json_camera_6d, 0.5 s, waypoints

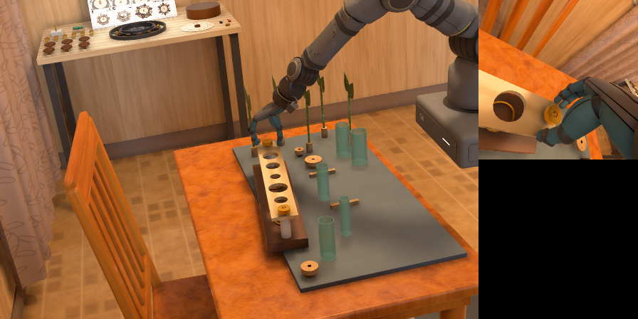R 74 -48 1771, 11 89 43, -93 -6 37, 48, tips 13 9 105, 18 69 105, 3 70 106. Base. Camera 845, -11 -89 -43
{"arm": {"position": [0.074, -0.048, 1.771], "rotation": [-0.356, 0.442, -0.823, -0.928, -0.062, 0.368], "gripper": 0.048, "thumb": [0.013, 0.009, 0.105], "index": [0.018, 0.069, 0.105], "middle": [0.003, 0.070, 0.106]}, "base": [0.000, 0.000, 0.000]}

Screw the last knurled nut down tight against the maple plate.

{"arm": {"position": [0.074, -0.050, 1.770], "rotation": [0.174, 0.414, -0.893, -0.978, 0.175, -0.109], "gripper": 0.044, "thumb": [0.013, 0.013, 0.104], "index": [0.018, 0.067, 0.105], "middle": [0.003, 0.068, 0.105]}, "base": [0.000, 0.000, 0.000]}
